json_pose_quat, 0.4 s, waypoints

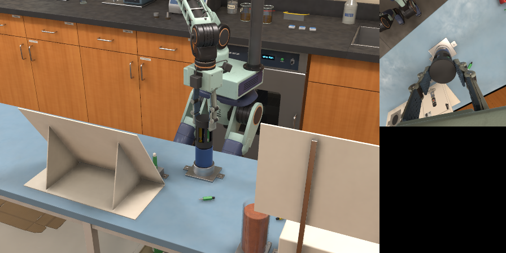R 494 285 1000, 0 0 -100, 13 99 0, 56. Camera 1574 1042 1691, -70 -53 -48, -60 80 -1
{"arm": {"position": [0.494, 0.285, 1.000], "rotation": [0.002, 0.067, 0.998, 0.000], "gripper": 0.056}}

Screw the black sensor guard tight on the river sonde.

{"arm": {"position": [0.494, 0.286, 0.998], "rotation": [0.001, 0.346, 0.938, -0.001], "gripper": 0.046}}
